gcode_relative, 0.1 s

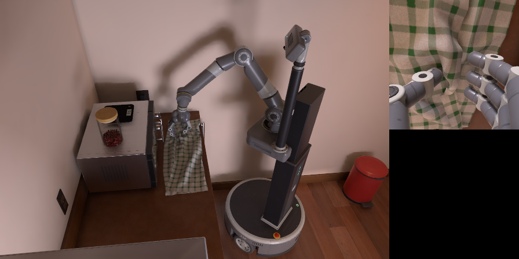R 535 349 959, 12 12 -99, 70 70 17, 35, tips 0 -30 176, 30 28 178, 0 28 178, -30 28 178. Camera -479 1373 2166, 50 -58 -64, -77 -64 -1

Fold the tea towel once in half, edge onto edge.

G91 G1 X-0.3 Y-0.4 Z-2.7 A0.0 B0.0 C0.0 S31.3
M100 (index) 0.0 -1.4 0.0
M100 (ring) 0.0 -1.0 0.0
